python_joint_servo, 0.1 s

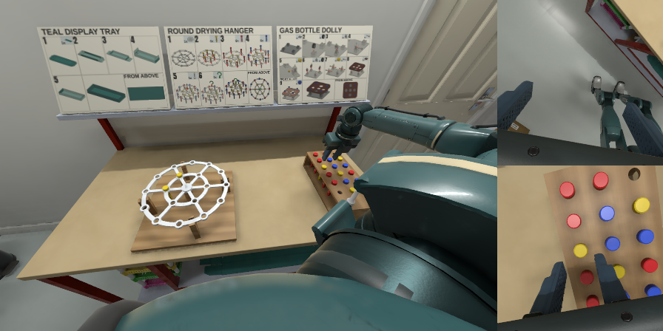R joints 98 104 -107 91 84 -69 19, 315 -640 981, 18 -11 -98, -51 -86 0, 35. L joints -24 116 29 103 114 -87 24, 406 398 1162, 0 0 -100, 0 -100 0, 110. Torso joints 475. Base. Head -37 42. Camera 96 -51 1410, 59 -45 -67, -61 -79 0
right.servo_j([1.709, 1.821, -1.873, 1.594, 1.463, -1.202, 0.335])
right.gripper.move(0.035)
left.servo_j([-0.411, 2.026, 0.502, 1.795, 1.985, -1.525, 0.420])
left.gripper.move(0.110)
torso.move(0.475)
base.move(0.000, 0.000, 0.000)
head.move(-0.653, 0.728)

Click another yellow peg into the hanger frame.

right.servo_j([1.697, 1.794, -1.937, 1.558, 1.475, -1.125, 0.332])
head.move(-0.652, 0.728)
